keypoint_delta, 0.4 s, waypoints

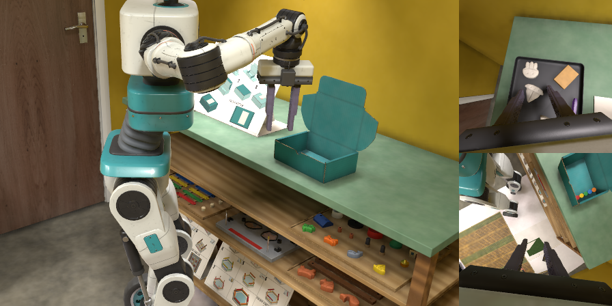R 145 462 1250, -1 100 9, 100 0 10, 43. L -126 689 2361, 18 94 29, 84 0 -54, 61. Base. Camera 722, 2 40 92, 100 -4 0

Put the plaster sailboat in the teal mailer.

R500500500 L500511500500500500500500500 B500500500
